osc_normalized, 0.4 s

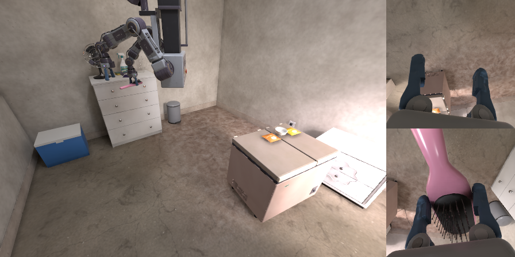R 380 -168 1072, 0 0 -100, 87 -50 0, 61. L 410 149 1202, 0 0 -100, 0 -100 0, 72. Base. Camera -155 1238 1457, 1 -86 -51, -100 -1 0

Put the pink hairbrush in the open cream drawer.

[0.000, 0.000, 0.000, 0.000, 0.000, 0.000, -0.25, 0.000, 0.000, 0.000, 0.000, 0.000, 0.000, -1.00, -0.204, 0.100, 0.133]
